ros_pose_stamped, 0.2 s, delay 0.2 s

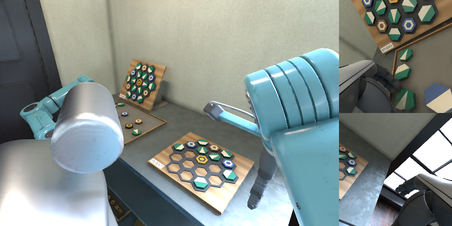R 482 -297 296, 0 0 -100, 100 0 0, 96, tips 15 -12 123, 21 106 124, 4 106 125. L 441 715 41, 0 0 -100, -69 -73 0, 48, tips 15 -16 124, 21 -78 126, 4 -79 125. Base. Camera 199 -374 550, 51 73 -46, 83 -56 3
right_pose: {position: {x: 0.4816, y: -0.2973, z: 0.2957}, orientation: {x: 0.707, y: 0.707, z: 0.000, w: 0.000}}
right_gripper: {position: 0.0960}
right_thumb: {thumb_x: 0.0151, thumb_y: -0.0119, thumb_z: 0.1231}
right_index: {index_x: 0.0212, index_y: 0.1056, index_z: 0.1243}
right_middle: {middle_x: 0.0041, middle_y: 0.1062, middle_z: 0.1253}
left_pose: {position: {x: 0.4411, y: 0.7147, z: 0.0411}, orientation: {x: -0.929, y: 0.370, z: 0.000, w: 0.000}}
left_gripper: {position: 0.0479}
left_thumb: {thumb_x: 0.0153, thumb_y: -0.0156, thumb_z: 0.1243}
left_index: {index_x: 0.0214, index_y: -0.0783, index_z: 0.1255}
left_middle: {middle_x: 0.0041, middle_y: -0.0786, middle_z: 0.1253}
base: {forward: 0.0000, left: 0.0000, turn_left: 0.000}

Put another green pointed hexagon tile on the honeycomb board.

left_pose: {position: {x: 0.4424, y: 0.7150, z: 0.0383}, orientation: {x: -0.929, y: 0.370, z: -0.001, w: 0.000}}
left_gripper: {position: 0.0513}
left_thumb: {thumb_x: 0.0153, thumb_y: -0.0136, thumb_z: 0.1243}
left_index: {index_x: 0.0214, index_y: -0.0803, index_z: 0.1255}
left_middle: {middle_x: 0.0041, middle_y: -0.0796, middle_z: 0.1253}
base: {forward: 0.0000, left: 0.0001, turn_left: 0.000}
